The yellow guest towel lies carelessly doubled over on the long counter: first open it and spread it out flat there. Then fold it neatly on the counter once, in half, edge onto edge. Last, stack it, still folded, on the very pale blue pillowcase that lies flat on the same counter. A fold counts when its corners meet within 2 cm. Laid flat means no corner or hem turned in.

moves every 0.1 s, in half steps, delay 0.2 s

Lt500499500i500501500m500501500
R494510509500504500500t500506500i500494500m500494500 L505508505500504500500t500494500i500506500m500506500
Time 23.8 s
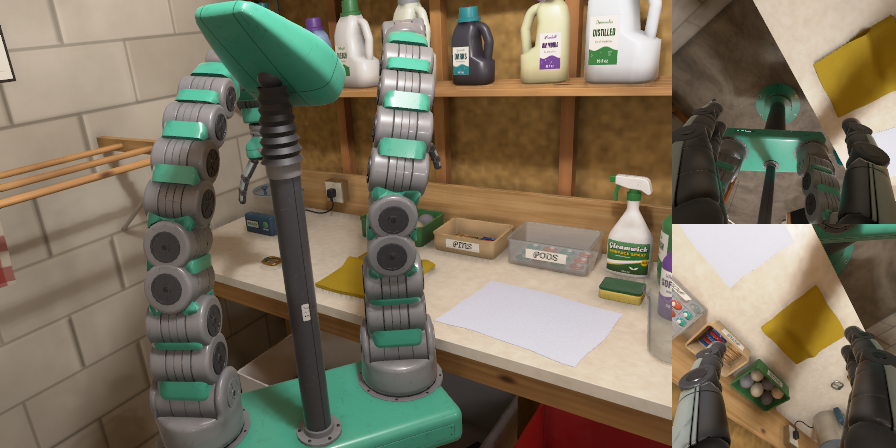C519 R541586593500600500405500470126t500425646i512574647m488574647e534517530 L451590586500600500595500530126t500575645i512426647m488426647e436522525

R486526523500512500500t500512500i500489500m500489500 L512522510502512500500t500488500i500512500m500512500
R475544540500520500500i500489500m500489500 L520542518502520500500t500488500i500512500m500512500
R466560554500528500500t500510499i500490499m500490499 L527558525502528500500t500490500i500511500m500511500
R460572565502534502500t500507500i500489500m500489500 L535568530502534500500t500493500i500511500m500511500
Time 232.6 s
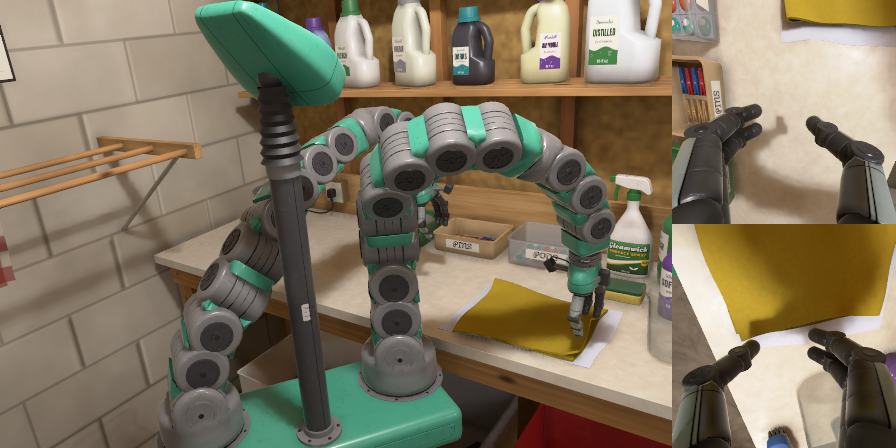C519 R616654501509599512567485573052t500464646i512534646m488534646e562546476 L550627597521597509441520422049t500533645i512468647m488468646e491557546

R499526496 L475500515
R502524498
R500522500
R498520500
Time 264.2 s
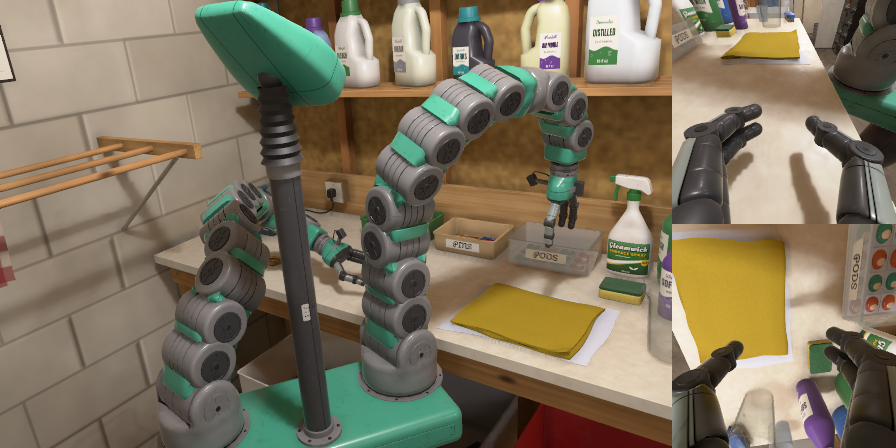C519 R621622554499599511565493575091t500445646i512554647m488554647e572532513 L507656590572541444436506423048t500533645i512468647m488468646e431594583

hold
hold
hold
hold
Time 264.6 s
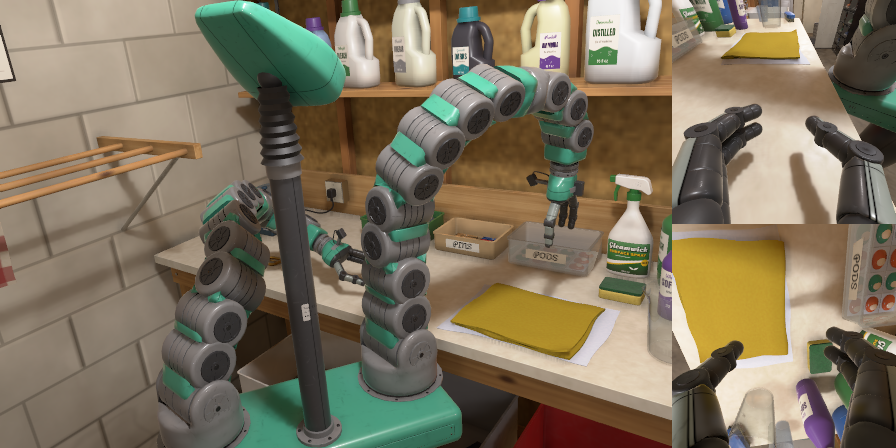C519 R621622554499599511565493575091t500445646i512554647m488554647e572532513 L507656590572541444436506423048t500533645i512468647m488468646e431594583

hold
hold
hold
hold
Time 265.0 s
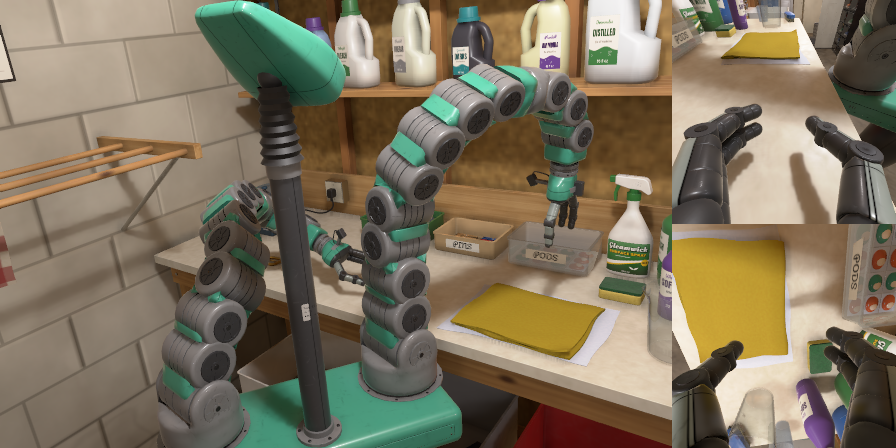C519 R621622554499599511565493575091t500445646i512554647m488554647e572532513 L507656590572541444436506423048t500533645i512468647m488468646e431594583

hold
hold
hold
hold
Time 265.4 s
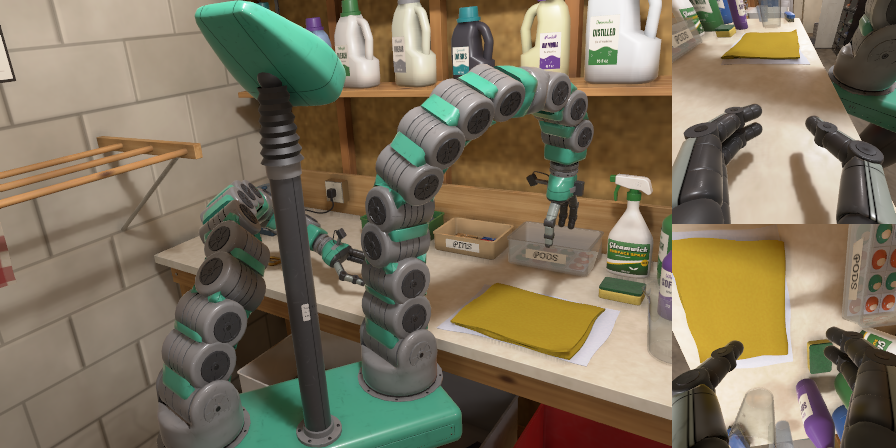C519 R621622554499599511565493575091t500445646i512554647m488554647e572532513 L507656590572541444436506423048t500533645i512468647m488468646e431594583

done
